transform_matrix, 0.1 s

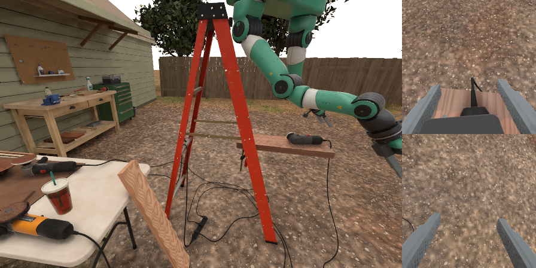R 598 -94 1088, 59 28 -75, 70 -65 31, 80. L 88 625 984, 37 58 -73, 83 -55 -1, 80. Base. Camera 602 -806 1369, -78 50 -37, 53 85 1
right matrix: 0.404 0.696 0.593 0.598 0.706 -0.649 0.282 -0.094 0.581 0.305 -0.754 1.088; gripper: 0.080
left matrix: 0.409 0.834 0.371 0.088 0.602 -0.552 0.577 0.625 0.686 -0.012 -0.728 0.984; gripper: 0.080
base: 0.000 0.000 0.000

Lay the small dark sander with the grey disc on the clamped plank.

done
